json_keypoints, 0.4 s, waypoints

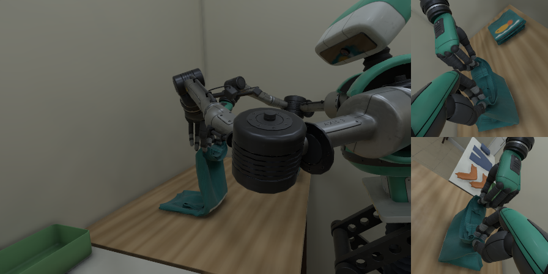R 507 -28 1015, 7 4 -100, 24 97 6, 0, tips 16 42 122, 21 58 125, 4 57 125, -13 53 122, -27 55 109. L 509 98 1013, 8 -4 -100, -16 99 -5, 0, tips 16 -44 121, 21 -58 124, 4 -57 124, -13 -54 121, -28 -57 109. Base. Camera 205 773 1160, 40 -90 -15, -92 -40 -6
{"right": {"points": [498.4, -33.2, 1134.5, 504.9, -38.4, 1014.3, 509.7, -18.5, 1015.5], "thumb": [15.8, 41.9, 122.1], "index": [21.1, 57.6, 124.9], "middle": [4.2, 57.1, 124.9], "ring": [-12.7, 52.5, 122.0], "little": [-27.1, 54.9, 109.4]}, "left": {"points": [499.7, 102.1, 1132.1, 507.8, 107.5, 1012.1, 511.1, 87.8, 1013.1], "thumb": [15.7, -44.0, 121.2], "index": [20.7, -58.4, 124.5], "middle": [4.4, -57.1, 123.8], "ring": [-12.9, -54.4, 121.4], "little": [-28.0, -56.6, 109.3]}, "base": [0.0, 0.0, 0.000]}

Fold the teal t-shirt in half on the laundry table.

{"right": {"points": [462.8, -32.9, 1108.8, 468.0, -37.5, 988.6, 472.2, -18.0, 989.7], "thumb": [17.4, 54.9, 116.8], "index": [20.4, 48.0, 121.2], "middle": [4.7, 53.2, 122.8], "ring": [-12.7, 53.3, 122.0], "little": [-27.0, 54.9, 109.4]}, "left": {"points": [464.8, 103.4, 1107.1, 470.7, 108.5, 986.9, 473.4, 88.7, 987.9], "thumb": [17.4, -53.4, 117.1], "index": [20.0, -50.1, 121.2], "middle": [4.7, -55.4, 123.4], "ring": [-12.9, -54.3, 121.4], "little": [-27.9, -56.5, 109.4]}, "base": [-0.1, 0.0, 0.000]}
